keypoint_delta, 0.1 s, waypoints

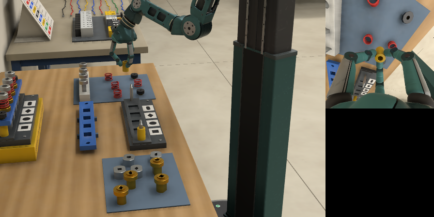R -160 675 2017, -1 100 0, 100 1 4, 21, tips 0 -18 151, 17 10 151, -16 9 151. Base. Camera 1627, -1 40 92, 100 1 0

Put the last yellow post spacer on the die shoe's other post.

R510481441514500499485500501t500507497i491494496m511494494 B500500500
